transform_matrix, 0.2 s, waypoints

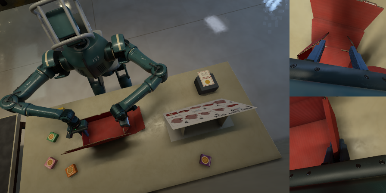R 491 -149 40, 43 4 -90, 8 -100 0, 10. L 465 144 82, 0 0 -100, 100 8 0, 61. Base. Camera 691 303 962, -38 -1 -93, 20 97 -10
right matrix: 0.901 0.081 0.425 0.491 0.073 -0.997 0.035 -0.149 0.427 -0.001 -0.904 0.040; gripper: 0.010
left matrix: -0.081 0.997 0.004 0.465 0.997 0.081 0.004 0.144 0.004 0.004 -1.000 0.082; gripper: 0.061
base: 0.000 0.000 0.000

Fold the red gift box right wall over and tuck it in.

right matrix: 0.904 0.084 0.420 0.490 0.070 -0.996 0.048 -0.147 0.423 -0.014 -0.906 0.041; gripper: 0.007
left matrix: -0.085 0.996 -0.006 0.465 0.996 0.085 0.001 0.144 0.001 -0.006 -1.000 0.080
